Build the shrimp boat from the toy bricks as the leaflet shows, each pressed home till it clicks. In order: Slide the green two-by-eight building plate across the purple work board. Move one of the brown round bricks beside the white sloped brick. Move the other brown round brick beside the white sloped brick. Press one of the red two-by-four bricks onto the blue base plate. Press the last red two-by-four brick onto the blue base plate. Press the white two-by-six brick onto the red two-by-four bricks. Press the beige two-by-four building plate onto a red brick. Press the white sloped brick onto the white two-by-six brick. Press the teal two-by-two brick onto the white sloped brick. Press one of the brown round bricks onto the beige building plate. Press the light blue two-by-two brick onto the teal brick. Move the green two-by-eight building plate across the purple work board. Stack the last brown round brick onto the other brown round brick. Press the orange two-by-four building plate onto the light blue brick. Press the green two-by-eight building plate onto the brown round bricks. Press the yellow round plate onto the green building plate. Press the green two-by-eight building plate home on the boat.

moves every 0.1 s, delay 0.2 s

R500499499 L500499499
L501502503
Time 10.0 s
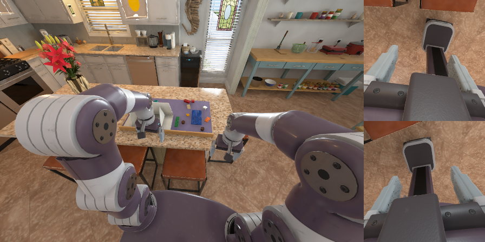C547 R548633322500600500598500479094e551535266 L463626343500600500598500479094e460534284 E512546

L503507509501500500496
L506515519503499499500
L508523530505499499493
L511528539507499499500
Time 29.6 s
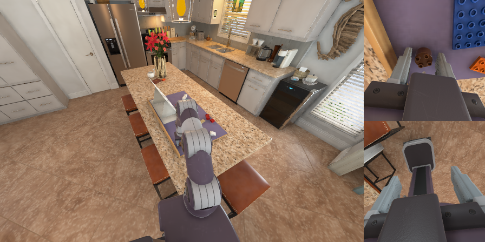C545 R601633227500600500524500403094e552535200 L499700390500600500599500514046e506584354 E576545

L500499499501500500460
L500499499501500500490
L500498499500500500490
L501492499500500500490
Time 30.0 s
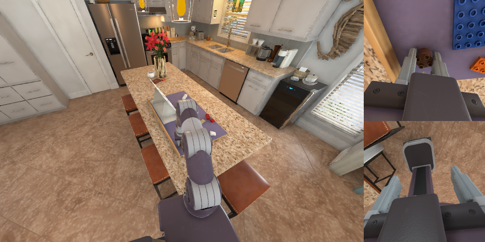C545 R601633227500600500524500403094e552535200 L499700390500600500599500514031e506583354 E576545

L505485500
L519481503
L534482507
L547489510
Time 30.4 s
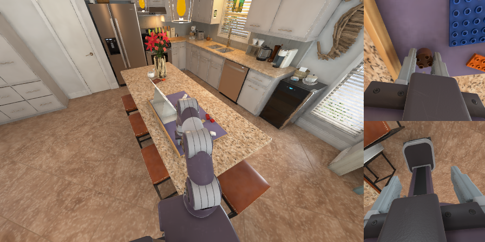C545 R601633227500600500524500403094e552535200 L501696391500600501599500514031e506581353 E576545

L554497512500501500500
L554502514
L553502516500501499500
L553501516
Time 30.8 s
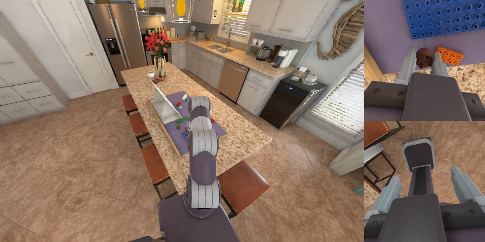C545 R601633228500600500524500403094e552535200 L518693395499600500599501513031e518579354 E576545

L554500514
L550504512
L544509509500501499500
L531512506
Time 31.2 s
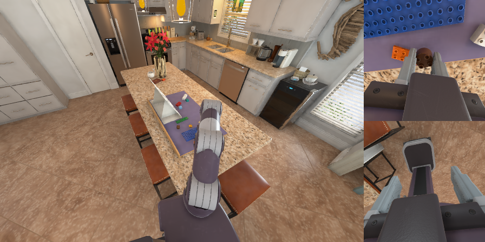C545 R601633227500600500524500403094e552535200 L543694402499600500599501513031e532585355 E576545

L516512503
L505509500
L500506498
L499503498
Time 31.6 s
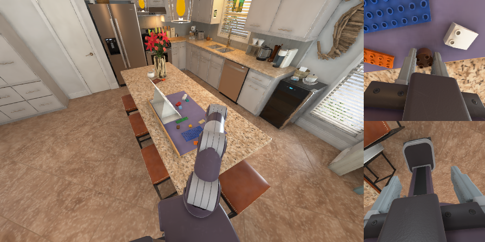C545 R601633227500600500524500403094e552535200 L554699404500600499599500512031e539592357 E576545

L499502499
hold
hold
hold
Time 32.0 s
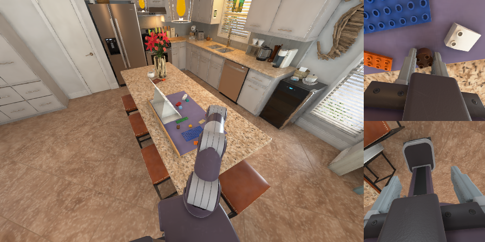C545 R601633227500600500524500403094e552535200 L555701404500600499599500512031e540594357 E576545

L500500500501500500515
L500500500501500500511
hold
hold
L499493498
